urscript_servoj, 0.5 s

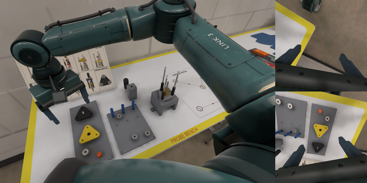R joints 102 6 -100 89 103 -82 58, 418 49 1018, -1 0 -100, -39 92 0, 97. L joints 88 96 -94 136 -94 86 -123, 278 360 968, 0 0 -100, -29 96 0, 110. Torso joints 425. Base. Head -26 46. Camera 102 -35 1355, 63 -30 -72, -43 -90 0
servoj([1.7858, 0.1035, -1.7395, 1.5522, 1.7952, -1.4362, 1.0088]) # right
rq_move(31) # right
servoj([1.5329, 1.6778, -1.6375, 2.3774, -1.6403, 1.4923, -2.1455]) # left
rq_move(0) # left
set_torso([0.425])
set_base([0.000, 0.000, 0.0000])
set_head([-0.4498, 0.7978])

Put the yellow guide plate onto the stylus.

servoj([1.6181, 0.0659, -1.8667, 1.5162, 1.6371, -1.2822, 0.9245]) # right
servoj([1.5322, 1.6780, -1.6385, 2.3777, -1.6411, 1.4910, -2.1451]) # left
set_base([0.000, 0.000, 0.0002])
